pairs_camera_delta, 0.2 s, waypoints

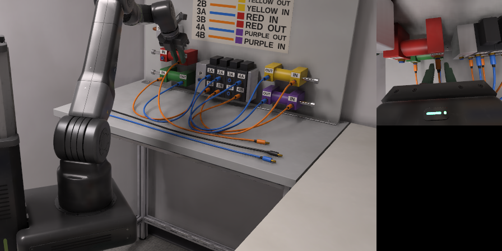R -34 -263 1812, 24 67 71, 84 23 -50, 24. Base. Camera 565, 4 -93 -36

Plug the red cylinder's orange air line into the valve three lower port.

position x=+6 y=-5 z=-30 rotation rx=-0.2 ry=+3.0 rz=+1.1 | base forward=+0 left=+0 turn_left=+0.0
